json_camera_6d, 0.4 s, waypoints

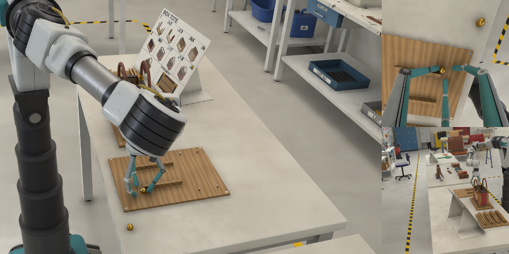R -152 184 1383, -8 84 53, -100 -8 -2, 38, tips 0 -26 199, 22 13 199, -22 13 199. Base. Camera 909, 8 -85 -53
{"arm": {"position": [-0.152, 0.184, 1.383], "rotation": [-0.021, 0.532, -0.846, -0.997, -0.076, -0.023], "gripper": 0.038, "thumb": [0.000, -0.026, 0.199], "index": [0.022, 0.013, 0.199], "middle": [-0.022, 0.013, 0.199]}, "base": [0.000, 0.000, 0.000]}

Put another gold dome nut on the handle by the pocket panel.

{"arm": {"position": [-0.154, 0.184, 1.383], "rotation": [-0.021, 0.532, -0.846, -0.997, -0.077, -0.024], "gripper": 0.038, "thumb": [0.000, -0.025, 0.199], "index": [0.022, 0.012, 0.199], "middle": [-0.022, 0.012, 0.199]}, "base": [0.000, 0.000, 0.000]}
